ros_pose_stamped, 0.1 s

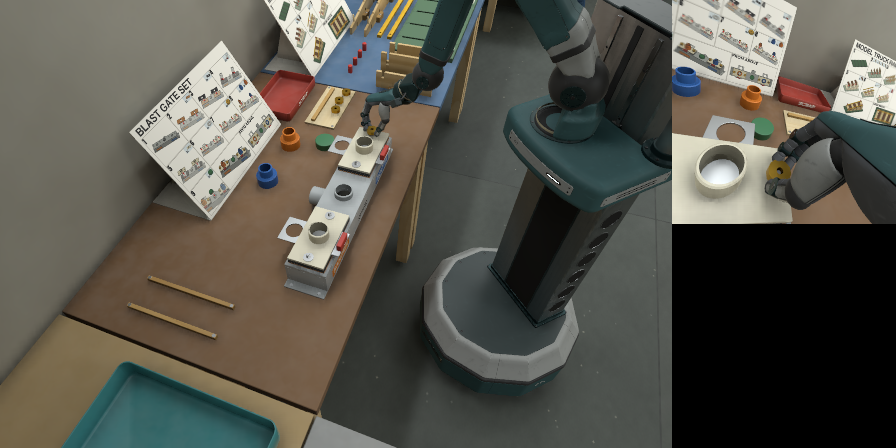R 364 -343 923, 28 8 -96, 29 -96 0, 20, tips 14 28 124, 24 63 126, 6 64 124. Base. Camera 843 594 1801, -22 -59 -78, -91 40 -4
pose: {position: {x: 0.3641, y: -0.3432, z: 0.9231}, orientation: {x: -0.978, y: -0.147, z: -0.144, w: 0.020}}
gripper: {position: 0.0201}
thumb: {thumb_x: 0.0140, thumb_y: 0.0283, thumb_z: 0.1238}
index: {index_x: 0.0237, index_y: 0.0626, index_z: 0.1255}
middle: {middle_x: 0.0064, middle_y: 0.0642, middle_z: 0.1243}
base: {forward: 0.0000, left: 0.0000, turn_left: 0.000}

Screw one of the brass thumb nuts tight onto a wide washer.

pose: {position: {x: 0.3637, y: -0.3436, z: 0.9228}, orientation: {x: -0.978, y: -0.146, z: -0.145, w: 0.021}}
gripper: {position: 0.0050}
thumb: {thumb_x: 0.0207, thumb_y: 0.0657, thumb_z: 0.1066}
index: {index_x: 0.0201, index_y: 0.0413, index_z: 0.1165}
middle: {middle_x: 0.0050, middle_y: 0.0456, middle_z: 0.1159}
